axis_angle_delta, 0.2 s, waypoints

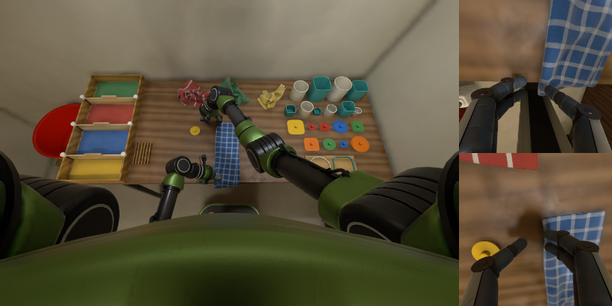R 593 90 46, 1 -8 -100, -2 -100 8, 26, tips 0 -22 146, 12 21 147, -12 21 147. L 286 91 39, 0 -13 -99, 0 -99 13, 27, tips 0 23 145, 12 -22 146, -12 -22 147. Base. Head 0 69. Camera 89 2 905, 36 0 -93, 0 -100 0

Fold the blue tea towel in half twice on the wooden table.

right position: -0.8 -1.0 3.5; rotation: 0.25 -0.37 -0.90 3.9; thumb: 0.0 0.0 0.0; index: 0.0 0.0 0.0; middle: 0.0 0.0 0.0
left position: 0.5 -1.0 2.7; rotation: 1.00 0.02 0.00 3.0; gripper: 2.8; thumb: 0.0 0.0 0.0; index: 0.0 0.0 0.0; middle: 0.0 0.0 0.0
head: 0.0 -0.1
